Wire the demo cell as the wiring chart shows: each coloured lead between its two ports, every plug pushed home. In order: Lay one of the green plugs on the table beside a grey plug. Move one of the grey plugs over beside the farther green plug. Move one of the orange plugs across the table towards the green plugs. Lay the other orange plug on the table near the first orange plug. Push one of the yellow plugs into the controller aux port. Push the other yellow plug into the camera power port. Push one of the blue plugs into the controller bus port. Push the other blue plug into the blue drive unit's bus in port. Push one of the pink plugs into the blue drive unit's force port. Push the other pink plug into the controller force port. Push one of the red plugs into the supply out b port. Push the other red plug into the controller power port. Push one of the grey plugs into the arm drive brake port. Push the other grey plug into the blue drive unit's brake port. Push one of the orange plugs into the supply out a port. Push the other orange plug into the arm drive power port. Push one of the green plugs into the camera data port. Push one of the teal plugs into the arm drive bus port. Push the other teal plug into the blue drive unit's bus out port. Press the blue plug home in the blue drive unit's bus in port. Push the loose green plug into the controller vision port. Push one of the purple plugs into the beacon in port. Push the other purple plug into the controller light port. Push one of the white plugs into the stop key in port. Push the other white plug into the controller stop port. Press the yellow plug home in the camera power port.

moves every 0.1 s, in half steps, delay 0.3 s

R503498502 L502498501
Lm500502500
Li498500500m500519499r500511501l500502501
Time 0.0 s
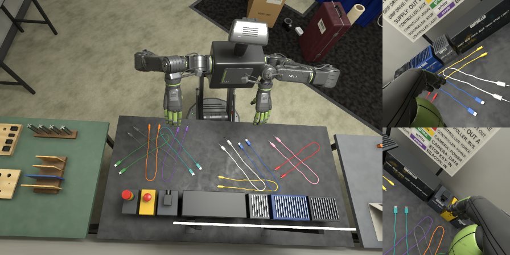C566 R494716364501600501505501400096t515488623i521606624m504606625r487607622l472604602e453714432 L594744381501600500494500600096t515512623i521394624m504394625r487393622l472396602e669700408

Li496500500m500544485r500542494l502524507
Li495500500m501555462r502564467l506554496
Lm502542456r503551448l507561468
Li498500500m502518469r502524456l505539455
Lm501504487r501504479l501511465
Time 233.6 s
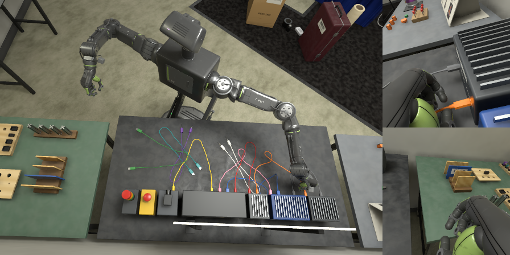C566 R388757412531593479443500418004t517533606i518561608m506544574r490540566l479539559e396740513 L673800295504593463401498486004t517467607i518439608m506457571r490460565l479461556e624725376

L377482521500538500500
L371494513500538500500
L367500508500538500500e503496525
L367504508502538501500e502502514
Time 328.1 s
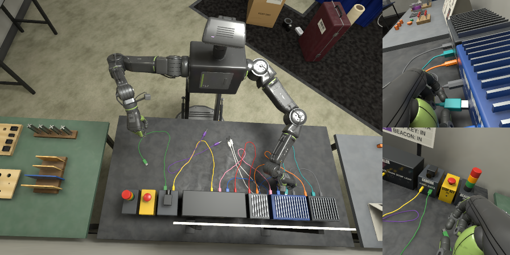C566 R456757358537593497492500400004t517533606i518561608m506544574r490540566l479539559e412740449 L648804294514590459402509485004t515466606i518438610m507455563r489457556l478459551e647745375

hold
hold
hold
hold
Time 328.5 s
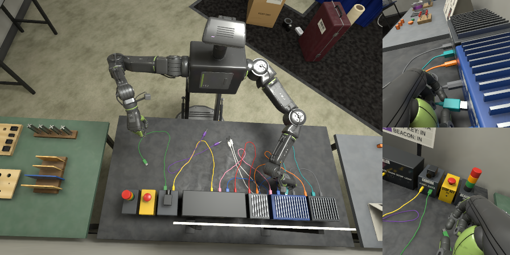C566 R456757358537593497492500400004t517533606i518561608m506544574r490540566l479539559e412740449 L648804293515590459402509484004t515466606i517437610m507455563r489457556l478459551e646745375

hold
hold
L488498496t503495498
L488498503
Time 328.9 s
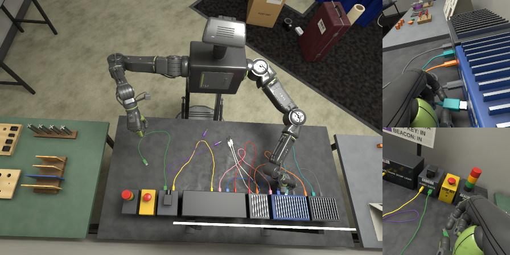C566 R456757358537593497492500400004t517533606i518561608m506544574r490540566l479539559e412740449 L648804293515590459402509484004t515465606i517437610m507455563r489457556l478459551e646745375

L486498502
L485498496
L487498490
L487498485
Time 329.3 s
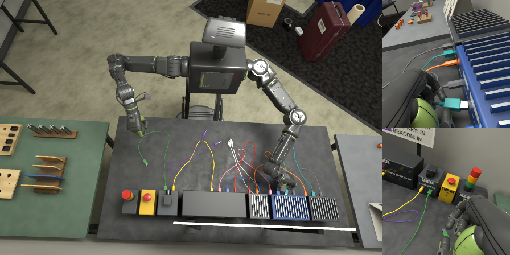C566 R456757358537593497492500400004t517533606i518561608m506544574r490540566l479539559e412740449 L647804294514590459402508484004t516466606i517437610m507455563r489457556l478459551e647745375

L488498480
L488498476
hold
hold
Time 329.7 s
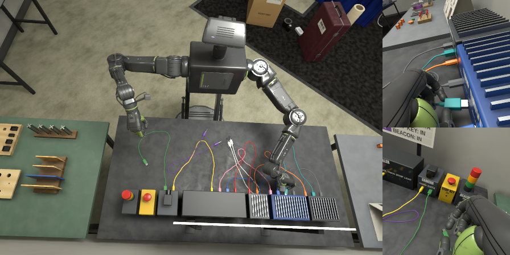C566 R456757358537593497492500400004t517533606i518561608m506544574r490540566l479539559e412740449 L647804294515590459402508484004t516465606i517437610m507455563r489457556l478459551e646746375

hold
hold
L489502481
L490502477
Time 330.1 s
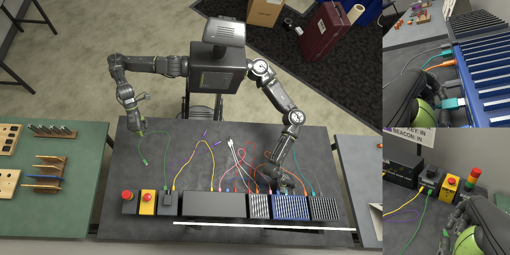C566 R456757358537593497492500400004t517533606i518561608m506544574r490540566l479539559e412740449 L647803293514590459402508485003t512465605i517438610m507455563r489457556l478459551e646746375

L489502479
hold
hold
L492502491
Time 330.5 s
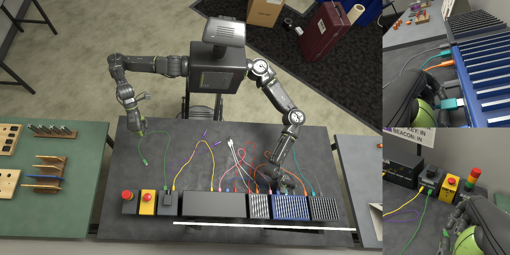C566 R456757358537593497492500400004t517533606i518561608m506544574r490540566l479539559e412740449 L647803292514590459401508485003t510464605i517438610m507455563r489457556l478459551e645746374

L496502499
L491500488
L486498476
L482498474
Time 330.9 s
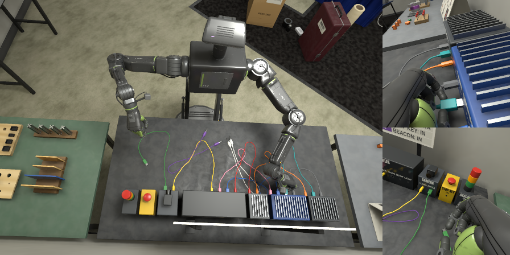C566 R456757358537593497492500400004t517533606i518561608m506544574r490540566l479539559e412740449 L647803292513590458401508486003t511464605i517438610m507455563r489457556l478459551e645746374

L480502477
L483504479
L485508481
L488508480
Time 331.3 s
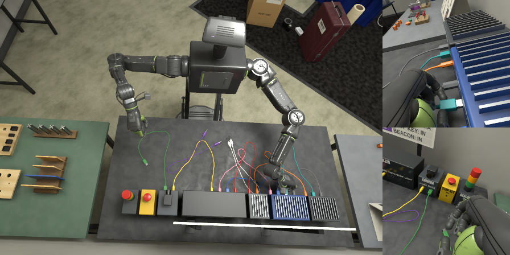C566 R456757358537593497492500400004t517533606i518561608m506544574r490540566l479539559e412740449 L647803291514590459401508485003t509464605i517438610m507455563r489457556l478459551e645746374

L492506481e484496488
L492502481
L490500480
L488500480
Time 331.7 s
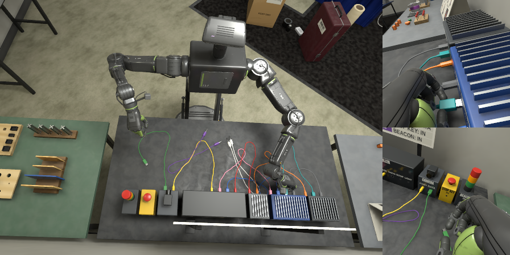C566 R456757358537593497492500400004t517533606i518561608m506544574r490540566l479539559e412740449 L647803291513590458401508486002t509464604i517438610m507455563r489457556l478459551e644746374

L485502481
hold
hold
L489502491
L491502498
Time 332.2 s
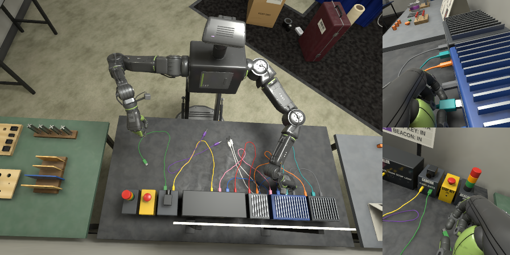C566 R456757358537593497492500400004t517533606i518561608m506544574r490540566l479539559e412740449 L647803291514590459401508486002t508464604i517438610m507455563r489457556l478459551e645745374

L490502487
L485498473
L481498472
L480502474
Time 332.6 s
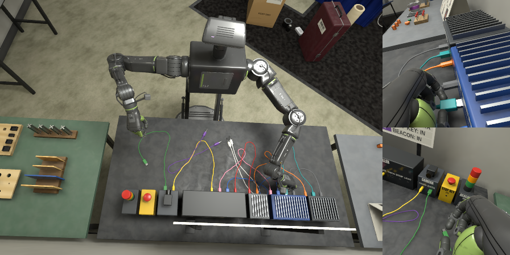C566 R456757358537593497492500400004t517533606i518561608m506544574r490540566l479539559e412740449 L647803292513590458401508486003t510464605i517438610m507455563r489457556l478459551e646745374

L480506477
L484508478
L487508477
L490506480
